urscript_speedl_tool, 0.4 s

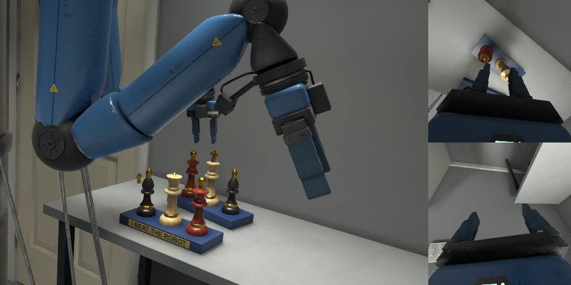R 151 140 552, 45 89 -9, 25 -3 97, 94. L -2 246 1293, 13 98 14, 98 -10 -19, 41. Base. Camera 467, 2 19 98, 99 -10 0

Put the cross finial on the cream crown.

speedl(in_tool([0.000, 0.000, 0.000, 0.00, 0.00, 0.00]), a=5) # right
rq_move(0) # right
speedl(in_tool([0.115, -0.103, 0.041, 0.07, 0.04, -0.73]), a=5) # left
rq_move(143) # left
set_base([0.000, 0.000, 0.000])
